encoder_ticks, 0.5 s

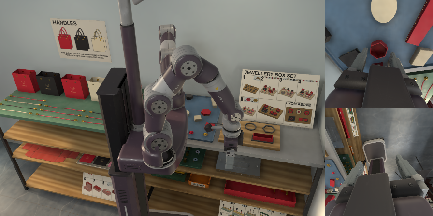R joints -15 4 22 124 0 31 15, 328 -117 251, 0 0 -100, 0 -100 0, 94. L joints 100 64 -12 120 2 8 -133, -1 547 56, 1 0 -100, -53 -85 0, 63. Torso joints 780. Base. Camera 246 -1033 1122, -15 81 -57, 99 15 -6
1882,2091,2298,3456,2049,2396,2213,94,3183,2777,1910,3411,2070,2143,530,63,780,0,0,2048

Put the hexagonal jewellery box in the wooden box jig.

1882,2091,2298,3456,2048,2396,2214,94,3182,2781,1913,3410,2060,2134,542,63,780,0,0,2048
